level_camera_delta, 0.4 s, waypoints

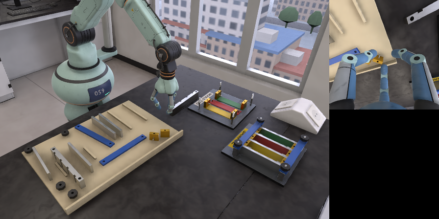R 5 619 886, -4 100 1, 99 4 -13, 38, tips 0 -27 147, 23 14 147, -23 14 146. Base. Camera 733, 0 58 82, 100 0 0

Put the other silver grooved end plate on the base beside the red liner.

R375501412500464500499i500500500m500500500
